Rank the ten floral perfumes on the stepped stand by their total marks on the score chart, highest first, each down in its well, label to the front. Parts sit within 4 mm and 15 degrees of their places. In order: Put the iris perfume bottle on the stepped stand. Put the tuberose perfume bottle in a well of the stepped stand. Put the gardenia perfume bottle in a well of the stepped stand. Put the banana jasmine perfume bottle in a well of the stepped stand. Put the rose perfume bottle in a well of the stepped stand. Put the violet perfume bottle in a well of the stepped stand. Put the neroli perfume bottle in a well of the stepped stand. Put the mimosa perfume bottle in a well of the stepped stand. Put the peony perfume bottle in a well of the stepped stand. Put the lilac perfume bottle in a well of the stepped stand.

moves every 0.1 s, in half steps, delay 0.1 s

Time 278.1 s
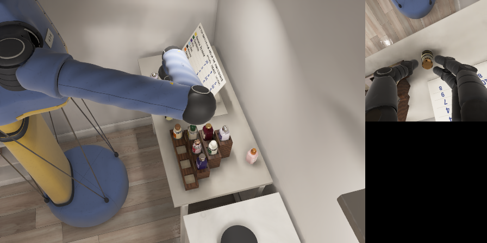C557 R484844494500600500523500597037t500470677i515529678m485529678e509710402

hold
hold
Rt500508500i500491500m500492500
Rt500512500i500487500m500488500
R496498503t500502500i500498500m500499500
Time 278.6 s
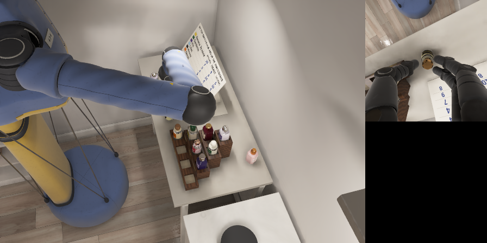C557 R484844494500600500523500597025t500476677i515523679m485523678e509710402

Rt500504499i500496499m500496499
Rt500506497i500495497m500495498
Rt500513496i500489497m500489497
hold
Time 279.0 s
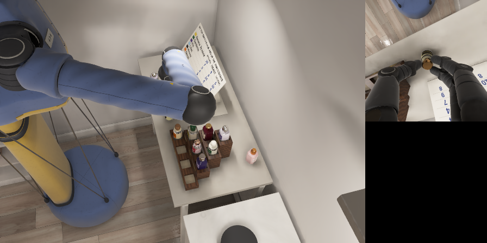C557 R484844494500600500523500597017t500480675i515519677m485519677e509710402

Rt500510497
hold
Ri500492497
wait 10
R498490500
R496484501
R496472501
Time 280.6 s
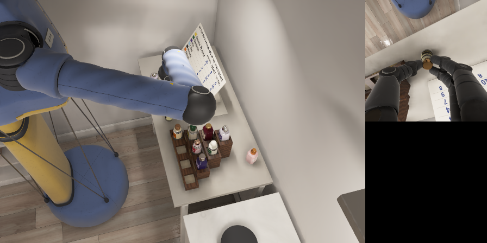C557 R484843494500600500523500597015t500481676i515519678m485518677e509709402

R494462501500498500500
R494448499500496500500
R495440495500494500500e500458486
R491434481500488500500e497448472
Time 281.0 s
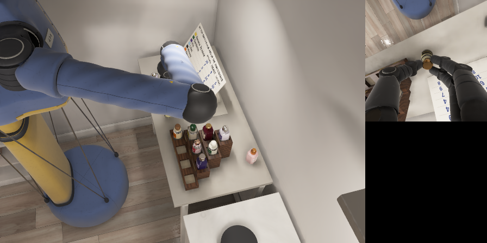C557 R483833493500600500520500598015t500481676i515519678m485518677e509703400

R486436464498482500500
R483450446498476500500
R483466434498472500500
R484480426500470500500
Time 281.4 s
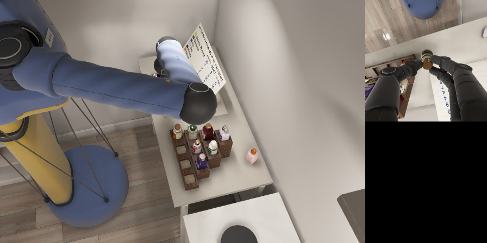C557 R480823483500600500504500600015t500481676i515519678m485518677e507694389

R488488425500470500500e472484415
R492496424498472500500
R500498427498476500500
R508500426498480502500
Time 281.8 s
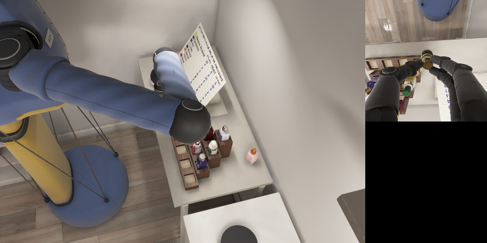C557 R479822466501600500483500599015t500481676i515519678m485518677e500692371

R516502424498484500500
R522504425498486500500e454496414
R527506431500488500500e455498420
R531508438500490500500e459498432
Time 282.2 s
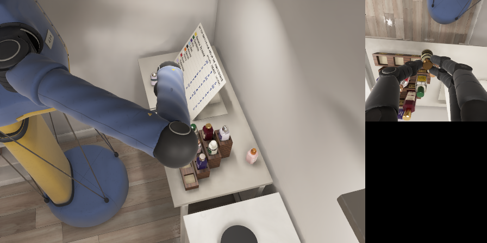C557 R484824450500600500472500596015t500481676i515519678m485518677e491692354

R539510451500492498500
R545518475498494500500
R548512496
R546512509
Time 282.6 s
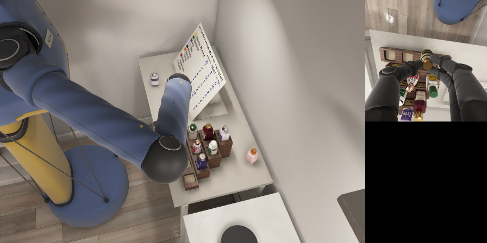C557 R494827443499600500468500595015t500481676i515519678m485518677e488692349

R538514512500500498500
R528516508
R515518504
R505518503
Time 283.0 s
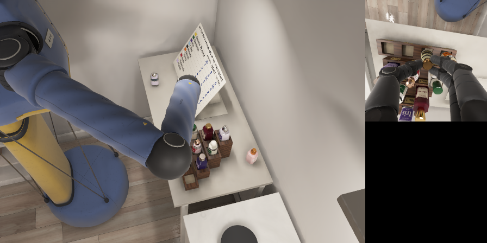C557 R500831444499600499468501595015t500481676i515519678m485518677e489695351

R498516502e502506502
R498510502
R498504502
hold
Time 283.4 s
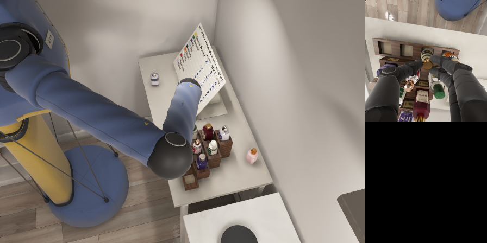C557 R501834445500600499468500595015t500481676i515519678m485518677e490696352

R498498500
hold
hold
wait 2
R496498501500502500500
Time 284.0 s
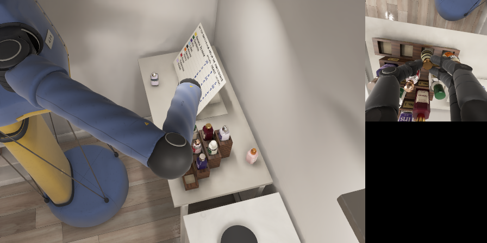C557 R501835445500600499468500595015t500481676i515519678m485518677e490696352

R494498501500504500500
R494500501500504500500
R496500501
R498502500
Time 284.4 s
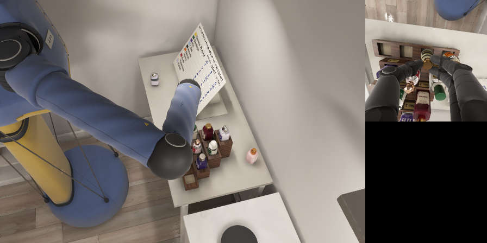C557 R500835444500600500470500595015t500481676i515519678m485518677e490696352

R498504502
R496504503
R496504503
R496504503
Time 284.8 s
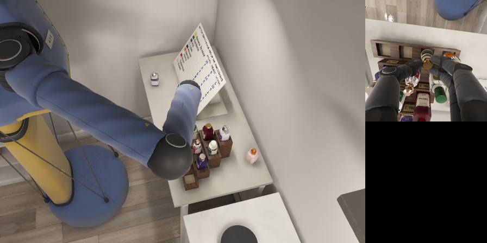C557 R500837445500600499470500595015t500481676i515519678m485518677e490697352

R496502503
R496502503
R496502503
R496502501
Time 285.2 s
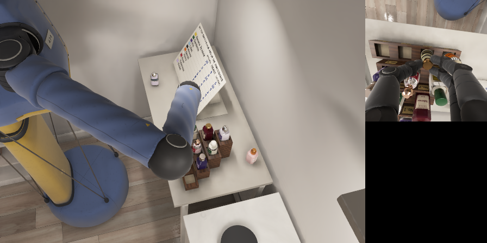C557 R500838445500600500470500595015t500481676i515519678m485518677e490698353

hold
R496500501
R498502500
R498502500
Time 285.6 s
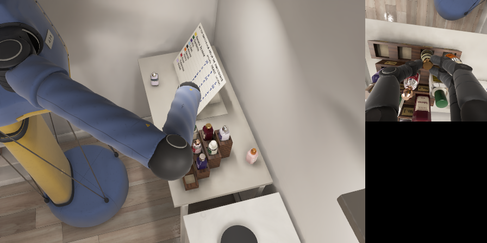C557 R500839445500600500470500595015t500481676i515519677m485518677e490699353

R498496502
R496496503
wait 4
Rt500509497i500493498m500495499
Rt500504498i500497499m500498499
Rt500499500i500501500m500501500
Rt500498500i500502500m500502500
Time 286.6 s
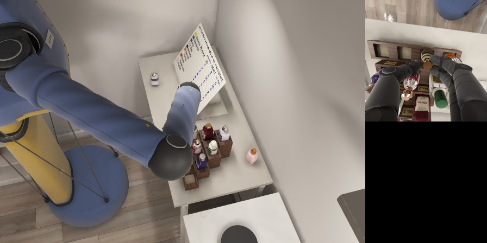C557 R500839445500600500470500595018t500479676i515520678m485519677e490699353

R498498500t500497500i500503500m500503500
Rt500496500i500504500m500504500
Rm500504500
Rt500497500
Rt500498500i500502500m500502500
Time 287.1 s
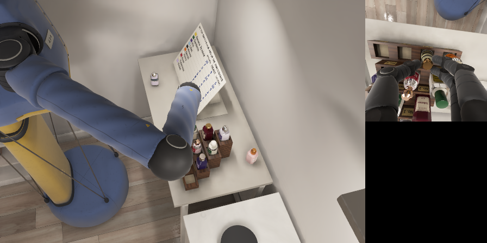C557 R500839444500600500470500595026t500476676i515524678m485523677e490699352

R496492503t500498500m500502500
R498486502
R498476500i500501500
R498464500
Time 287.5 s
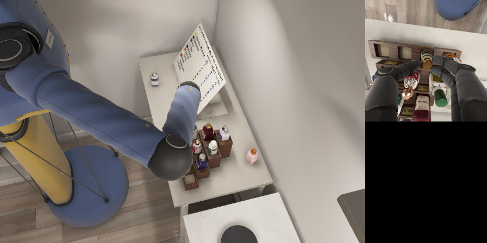C557 R500838445500600500470500595029t500473676i515525678m485525677e490698352

R498456502
R500454502t500499501m500501501
R498464502
R498476502
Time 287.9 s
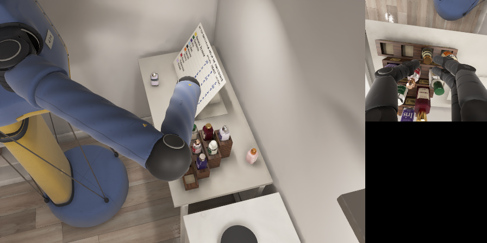C557 R500829445500600500470500595031t500473676i515526678m485526678e489694350

R498488500
R498494500
hold
hold
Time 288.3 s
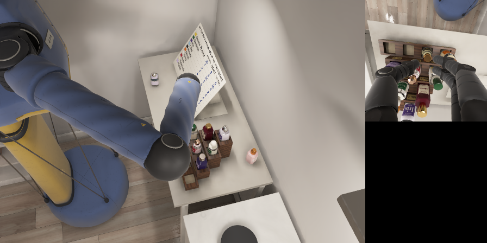C557 R500827444500600500470500595031t500472677i515526678m485527678e488693350

R500494498500498500500t500498500i500502500m500501500
R501488494500496500500
R502480486500490498500e487488482
R501474480500486498500e481480473
R503466471500480500500
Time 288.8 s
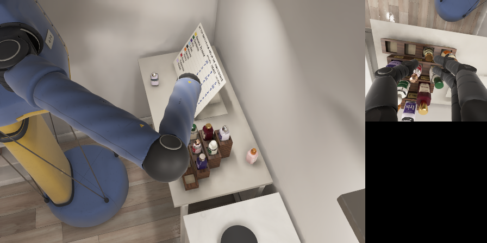C557 R501825442501600500465501594034t500471677i515528678m485527678e486690346

R509460466500476502500
R514460463500470500500
R522458462500466500500
R529466467500464500500
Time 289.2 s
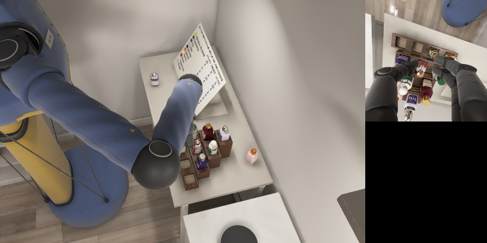C557 R504817434500600500447500585035t500470677i515528678m485527678e480686338

R537474476498464500500e488482486
R542482483498462500500e495484495
R547488488500462500500e498490498
R545492489500464500500
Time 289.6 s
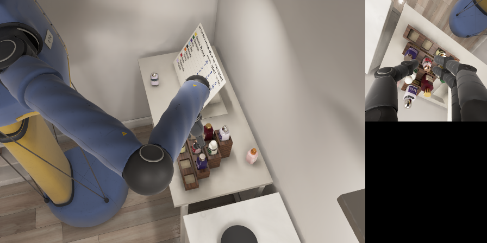C557 R512812429500600501426499567035t500470677i515528678m485527678e478683337

R546490486498464498500
R546488486498462498500
R546488486500462498500
R545490489500464498500
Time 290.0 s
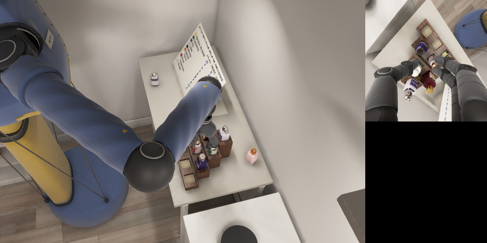C557 R524811425500600500409500541035t500470677i515528678m485527678e479681338

R545492489500464498500e505490507
R545492489500462500500
R547492488500462500500
R545492489500462498500
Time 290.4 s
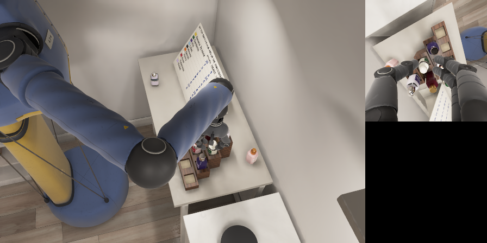C557 R533810423499600500402499517035t500470677i515528678m485527678e480679340

R545492491500464498500
R546492495500464498500
R546494499500462498500e519490527
R547498504500462498500
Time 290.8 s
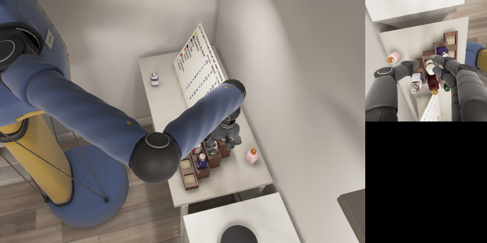C557 R545809421500600500401500486035t500470677i515528678m485527678e483677344

R551500512500464498500
R549504516500464500500
R550504520500462500500
R550506522500462498500
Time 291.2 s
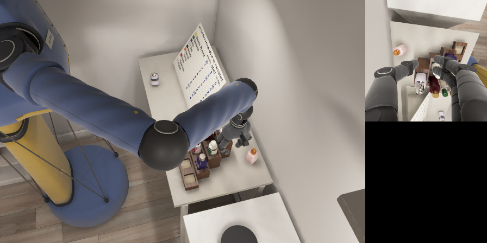C557 R555810423499600500407499463035t500470677i515528678m485528678e489676352

R551508524500462498500
R550508522500464498500e527520542
R550506522500464498500e527526544
R548506521500466498500
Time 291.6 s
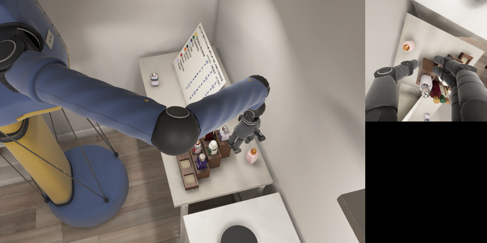C557 R566812428499600500421499438035t500470677i515528678m485528678e495679362

R546506521500468498500
R542514524500470498500
R539524526500474498500
R532536525500484498500
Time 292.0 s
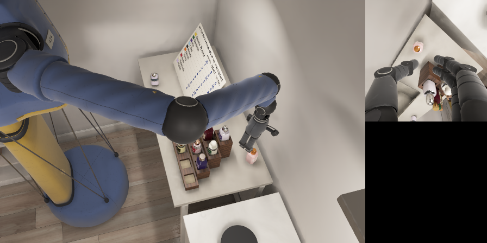C557 R577816432499600500438499422035t500470677i515528678m485528678e500681373

R524544522
R515546518500498498500
R510542515
R506538509e509544519
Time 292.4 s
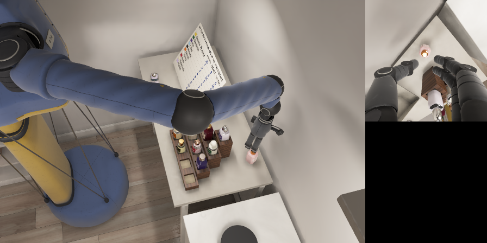C557 R582826436499600500442499418035t500470677i515528678m485527678e504687381

R501532504e505552505
R498526500
R496518503
R496512503
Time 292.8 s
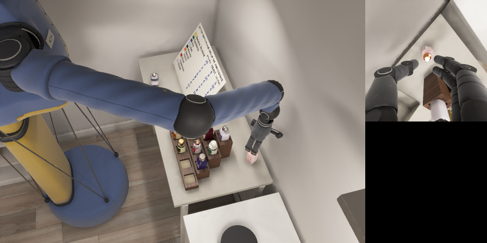C557 R583833437499600500442500418035t500470677i515528678m485528678e504694381

R498506502
hold
hold
hold
